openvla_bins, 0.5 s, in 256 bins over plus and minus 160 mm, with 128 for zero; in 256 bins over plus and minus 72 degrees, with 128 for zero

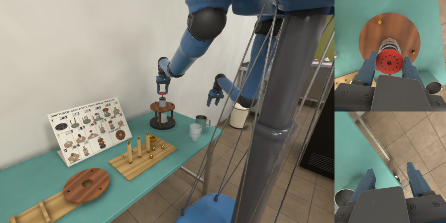R 357 -58 1354, -10 78 62, 93 -14 33, 65. L -36 -147 1289, -5 85 52, 96 -10 25, 52. Base. Camera 662, 1 -91 -41

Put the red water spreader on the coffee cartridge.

128 128 128 128 128 128 176 127 134 132 128 128 128 115 128 128 128
